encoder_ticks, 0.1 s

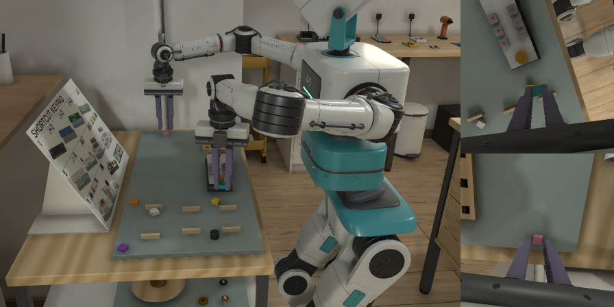R joints 99 49 -103 71 -83 86 -65, 552 -374 43, 0 0 -100, 100 -7 0, 26. L joints 107 34 -103 115 -78 82 -25, 384 115 69, 0 1 -100, -97 24 1, 18. Torso joints 328. Base. Camera 460 1183 653, -8 -90 -42, -100 8 1
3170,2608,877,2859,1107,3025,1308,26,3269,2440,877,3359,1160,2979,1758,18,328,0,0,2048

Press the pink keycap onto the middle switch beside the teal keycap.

3169,2607,877,2859,1107,3024,1308,26,3276,2320,889,3267,1187,2970,1863,14,329,0,0,2048
